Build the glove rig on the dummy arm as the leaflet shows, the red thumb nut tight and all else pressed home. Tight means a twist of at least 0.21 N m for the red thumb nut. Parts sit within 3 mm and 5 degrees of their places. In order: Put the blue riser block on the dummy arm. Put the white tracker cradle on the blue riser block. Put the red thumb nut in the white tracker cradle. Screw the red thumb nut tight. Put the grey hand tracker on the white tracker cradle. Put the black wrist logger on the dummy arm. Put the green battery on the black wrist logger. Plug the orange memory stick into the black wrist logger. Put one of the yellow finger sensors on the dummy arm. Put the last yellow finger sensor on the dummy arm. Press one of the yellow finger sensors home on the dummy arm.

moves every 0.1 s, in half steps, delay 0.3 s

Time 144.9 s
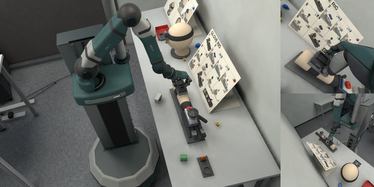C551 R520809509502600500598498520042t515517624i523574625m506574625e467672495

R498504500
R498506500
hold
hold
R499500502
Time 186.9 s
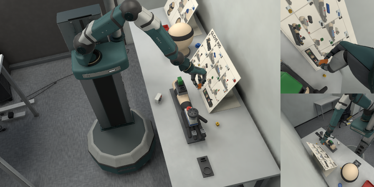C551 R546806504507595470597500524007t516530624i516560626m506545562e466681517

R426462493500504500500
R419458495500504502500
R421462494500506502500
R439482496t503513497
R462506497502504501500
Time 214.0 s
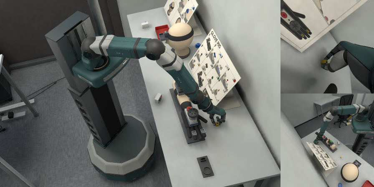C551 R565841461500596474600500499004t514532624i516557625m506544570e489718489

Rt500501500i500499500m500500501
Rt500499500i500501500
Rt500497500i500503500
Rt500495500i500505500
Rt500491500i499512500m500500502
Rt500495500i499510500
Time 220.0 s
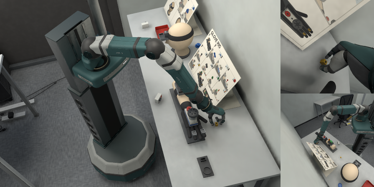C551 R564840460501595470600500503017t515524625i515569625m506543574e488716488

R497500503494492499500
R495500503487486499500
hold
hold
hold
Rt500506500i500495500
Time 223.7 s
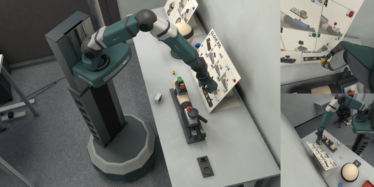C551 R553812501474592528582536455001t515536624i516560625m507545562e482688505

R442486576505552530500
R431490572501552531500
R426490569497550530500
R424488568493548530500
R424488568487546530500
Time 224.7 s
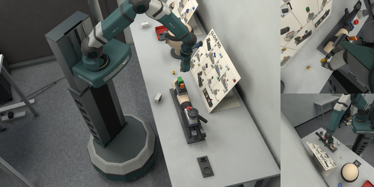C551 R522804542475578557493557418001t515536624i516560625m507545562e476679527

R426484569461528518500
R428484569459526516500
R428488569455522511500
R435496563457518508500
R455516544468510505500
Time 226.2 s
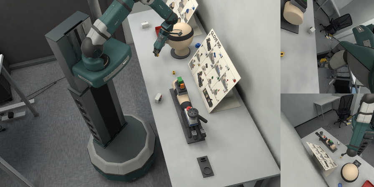C551 R488804574474595514444497417001t516536624i516559625m507545562e468686559

B500500451
B500500442
R501500498 B500500434
B500500427
B500500422
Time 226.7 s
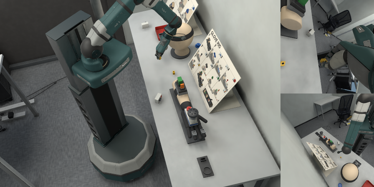C551 R492804564475595517437497423001t516536624i516559625m507545562e471686552

R500498498t500513495 B500500420
B500500420
B500500422
R498500500 B500500426
B500500432
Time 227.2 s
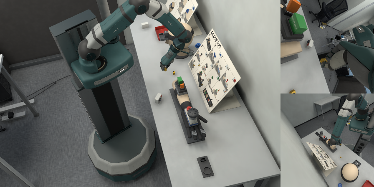C551 R499804538480595523418497442001t516536624i516559625m507545562e475686531

B500500439
B500500449
B500500460
R500500502 B500500472
B500500485
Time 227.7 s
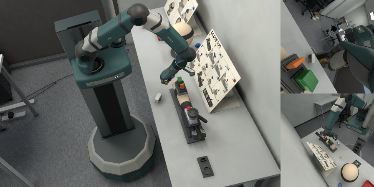C551 R498804509488595527406497467001t515536624i516559625m507545562e473685509

R501500504 B504500495
B514500500
B528500501
B541500501
B552500500
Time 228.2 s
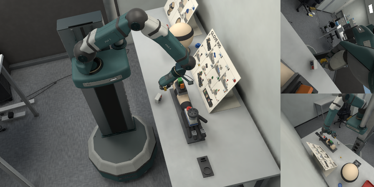C551 R497804502490595528404497474001t515536624i516559625m507545562e473686504

B559500500
Rt502513496 B563500500
B561500501
B555500501
B546500500
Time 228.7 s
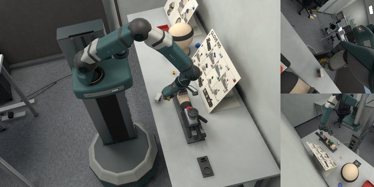C551 R501804481490595528404497474001t515536624i516559625m507545562e477686483

B533500500
B519500500
hold
hold
hold
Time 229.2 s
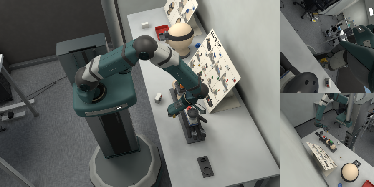C551 R506804453489595528404497473001t515536624i516559625m507545562e482686455

hold
hold
R511480495
R525458492500502500500
R543440483500504500500
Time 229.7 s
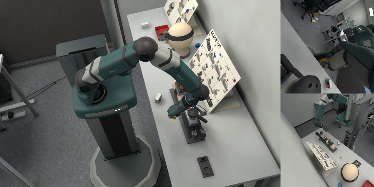C551 R506804453489595528404497473001t515536624i516559625m507545562e482686455

R558430478500504500500
R575428472500506500500
R585438467500506500500
R588474465500506500500
R586516465
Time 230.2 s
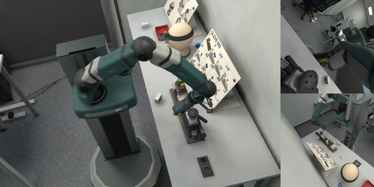C551 R514793450490595528403497476001t515536624i516559625m507545562e480684454

R567564472500504500500
R545596481
R532610486
R528604489
R520588491
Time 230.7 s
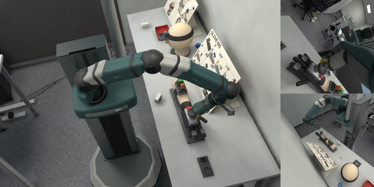C551 R536793441491595529402496480001t515536624i516559625m507545562e490707449

R511566493500500498500
R503536497
hold
R500502500
hold
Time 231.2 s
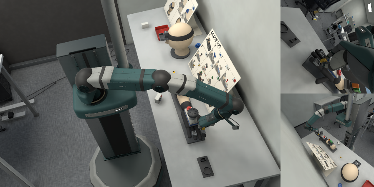C551 R542814439491595529402497481001t515536624i516559625m507545562e493727447

hold
hold
R500504498499502504500
R500508498499502506500
R498510499
R498508500
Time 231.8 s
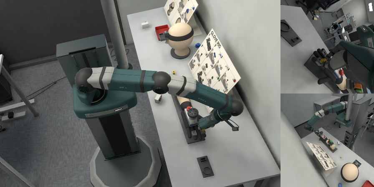C551 R542815439492595529402497481001t515536624i516559625m507545562e493729447

R498506500
R500506500
R500506500
R498508500
hold
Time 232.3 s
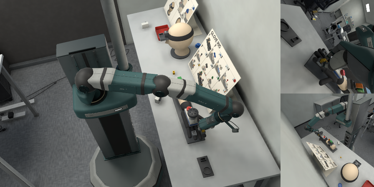C551 R542817439489595529402495482001t515536624i516559625m507545562e493734447

hold
hold
hold
hold
R500504500
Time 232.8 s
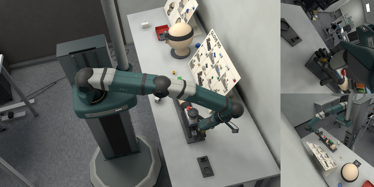C551 R541818439489595529402494482001t515536624i516559625m507545562e493735447

R500506500
R500508500
R500510500
R500512500
R498512500
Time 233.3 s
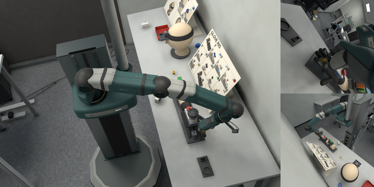C551 R542819439489595529402495482001t515536624i516559625m507545562e493736447

R498512500
hold
hold
hold
hold
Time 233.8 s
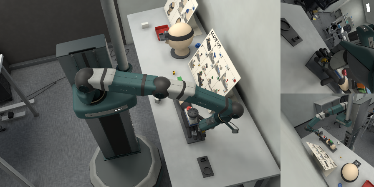C551 R542819439489595529402495482001t515536624i516559625m507545562e493737447

R499506502
R498500500
R500498500
R500494500
hold
hold
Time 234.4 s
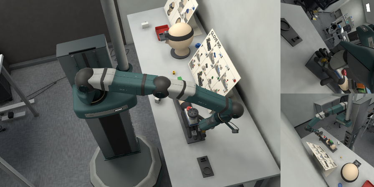C551 R542819439489595529402495482001t515536624i516559625m507545562e493736447

hold
hold
hold
hold
R498500499
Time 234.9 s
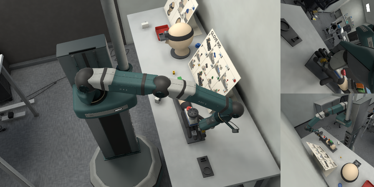C551 R542818439489595529402495482001t516536624i516559625m507545562e493735447

hold
hold
hold
Rt501506499i501493498
Rt501500500i500499500
Rt500498500i500502500
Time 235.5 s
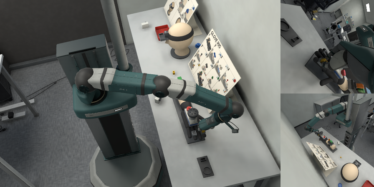C551 R541818439489595529402495482001t515536624i516559625m507545562e493735447

Rt500496500i500504500
Rt500494500i500506500m500500502
Rm500497504
Rt500497500i500502500m500500506
Rm500498506
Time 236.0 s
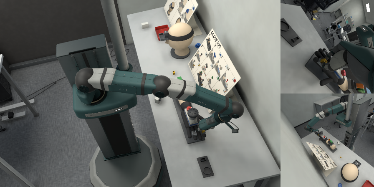C551 R541818439489595529402495482007t515532625i516562625m507545562e493735447

Rm499500507
hold
R500498500m500501504
R500496500
R500496500
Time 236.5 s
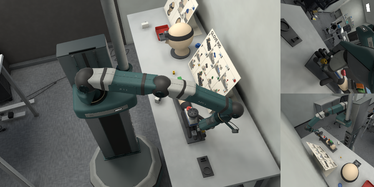C551 R541818439489595529402495482011t515528625i516565626m506543572e493735447

hold
R500498500
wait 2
Rt500506500i500495500
R498502500
Rt500506500i500495500
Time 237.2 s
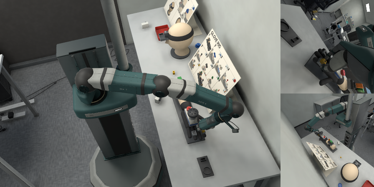C551 R542817439489595529402495482012t515528625i516565625m507544574e493734447

Rt499506500i500495500
Rt500501500
Rt501506498i501494498
R500500500t501512495i502489495m500500497
Rt502517494i503485494
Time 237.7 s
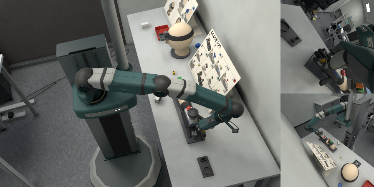C551 R541818439489595529402495482003t515534625i516560626m507544574e493734447

Rm500500497
Rm500500497
Rm500500497
Rm500500497
hold
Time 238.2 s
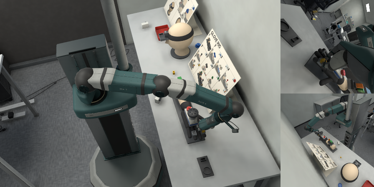C551 R541818439489595529402495482001t515535624i517559625m507544570e493734447

R500496500m500500497
R500494498
R500492498
R498492500m500500497
R498492500
R500494500
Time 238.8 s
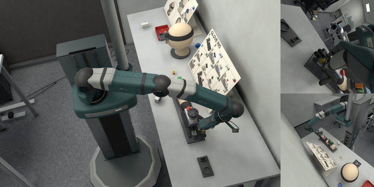C551 R541817439489595529402495482001t515535624i517559625m507544566e493734447

R500496500m500501499
hold
hold
R500500502498502500500
R499500502496504501500
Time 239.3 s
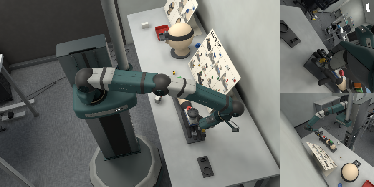C551 R541815439489595529402495482002t515535624i517559625m507545563e493732447

R499502502
R500504502
R500508500
R500508500
R500506500
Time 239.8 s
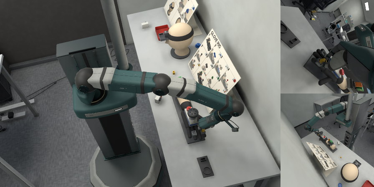C551 R541816439489596527402494483002t515535624i517559625m507545563e493732447

R500504500
R500504500
hold
hold
hold
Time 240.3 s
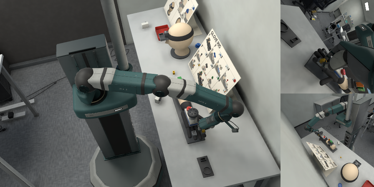C551 R541817439489596527402494483002t515535624i517559625m507545563e493734448

hold
R500502500
R500504500
R500506500
R500506500t503515495
R500508500
R500510500
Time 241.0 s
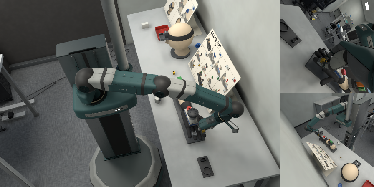C551 R542818439489596527402494483002t516536624i517559625m507545563e493735447

R500510500
hold
hold
hold
hold
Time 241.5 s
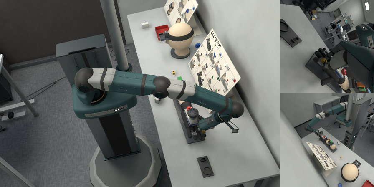C551 R542818439489596527402494483001t515536624i517559625m507545563e493737447

R498506500
R498500500
R498498500
R500496500
R500496500
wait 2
Rt501508498i500492498
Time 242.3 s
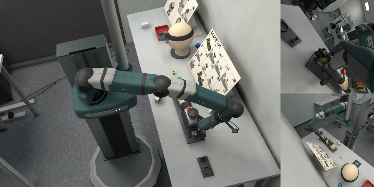C551 R542818439489596527402494483002t516536624i517559625m507545563e493735447

Rt499500500i500499500
Rt500498500i500502500
Rt500496500i500504500
Rt500493500i500507500m500500502
Rt499493500i499507500m500497504
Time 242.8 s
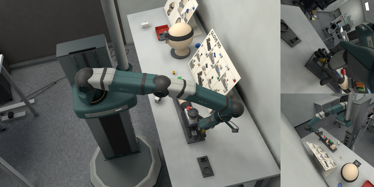C551 R542818439489596527402494483003t516535625i516560626m507545563e493735447

Ri499503500m500499506
Rt500498500m500500506
Rm499500506
Rm499500505
R500486502501498498500
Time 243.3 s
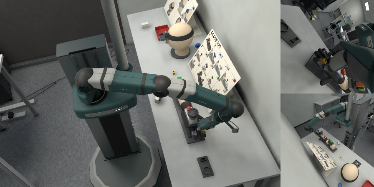C551 R542818439489596527402494483013t515527625i516567626m507543567e493735447

R501464504503494495500
R501460512511484487500m500500501
R502478526523466474500
R503492536529450464500
R503498540530444462500
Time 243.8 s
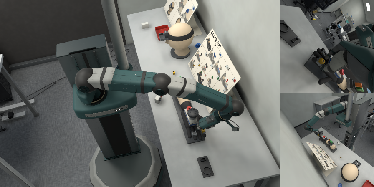C551 R542814439491595528402496482014t515526625i515567626m506543573e493729448

R505500538528442462500
R506500535524440463500
R507500537522438462500
R507500539518436463500
R508502541514434464500
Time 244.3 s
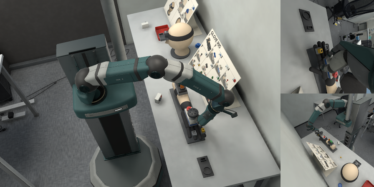C551 R544812450501586550426534443014t515526625i515567626m506543574e489702452

R510502541512432464500
R510502541508432465500
R510500541504432464500
R510500541500430465500
R510498541498430466500
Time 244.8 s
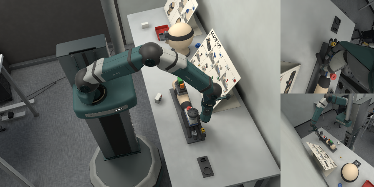C551 R546812461494579561484559421014t515526625i515567626m506543574e485691457

R508500543494430466500
R509500545492430465500
R509500547488430466500
R509500547485430464500
R507500548481432465500
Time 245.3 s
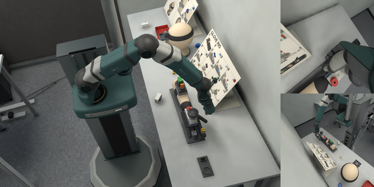C551 R548812471482584551551552432014t515526625i515567626m506543574e482686463

R505500548479434464500
R503502549477434462500
R501504549475436463500
R500516541478450470500
R500534527485470481500
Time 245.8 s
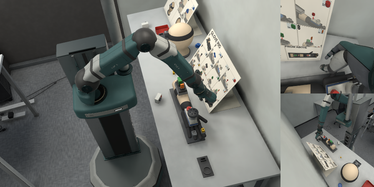C551 R550813481485595528592524469014t515526625i515567626m506543574e481684468

R499538513494486491500
R499520506
hold
hold
hold
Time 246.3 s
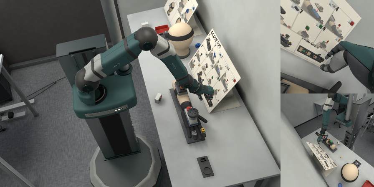C551 R551818488499600508600500504014t515526625i515567626m506543574e483688473

hold
hold
B494500500
B484500500
B472500500
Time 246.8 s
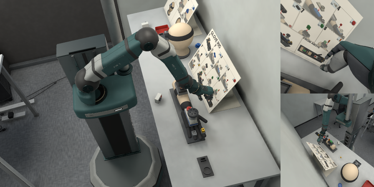C551 R551819489500600509600500504014t515526625i515567626m506543574e483689473

R499500504 B460500500
B450500500
B443500500
B437500501
B433500501
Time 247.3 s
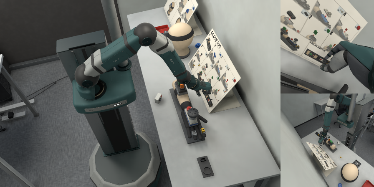C551 R549819499500600509600500504014t515526625i515567626m506543574e481689484

B431500500
B432500500
B435500500
B440500500
B447500500
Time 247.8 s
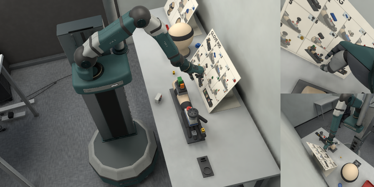C551 R543819532500600509600500504014t515526625i515567626m506543574e475689516

B455500500
B466500500
B477500500
B489500500
hold
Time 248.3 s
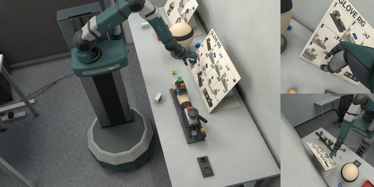C551 R538819561500600508600500504014t515526625i515567626m506543574e470689546

hold
hold
hold
hold
hold
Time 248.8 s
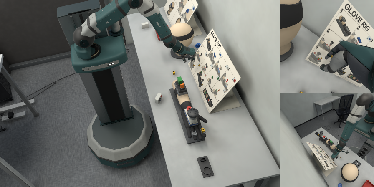C551 R537819567500600509600500504014t515526625i515567626m506543574e468689552

R483506496
R461512493
R439518486
R424524483500502500500
R415528479
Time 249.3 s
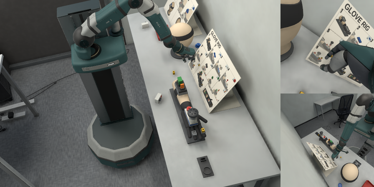C551 R534820567500600509600500504014t515526625i515567626m506543574e468688552

R417528481
R439532486
R468532493
R487522497
hold
